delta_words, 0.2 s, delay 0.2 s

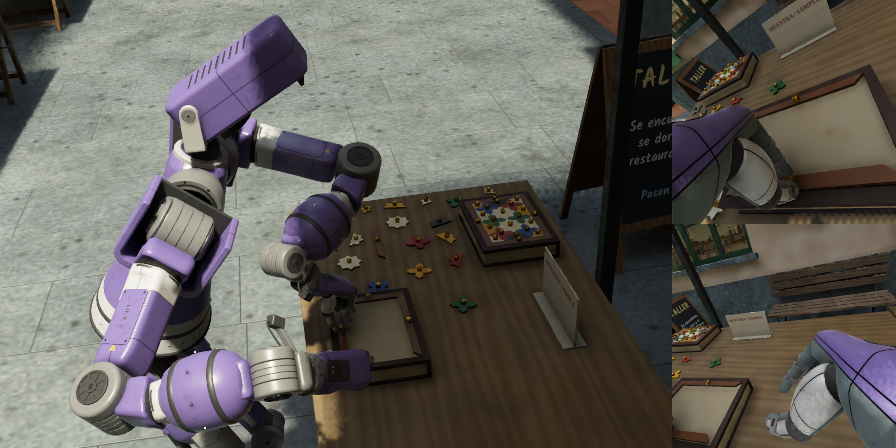R -59 923 1070, -2 70 71, 100 0 2, 15, tips 15 26 124, 15 68 125, 6 44 74, -10 40 66. L -81 1065 1372, 0 100 0, -86 0 -51, 1, tips 15 -34 124, 17 -56 126, 6 -45 63, -10 -43 56. Base. Camera 1135, -4 51 86, 100 9 0

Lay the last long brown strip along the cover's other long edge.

R close 1t500500500i500500500m500500500r500500500 L down 3 close 1t501491498i501510497m500500500r500500500 B500500500
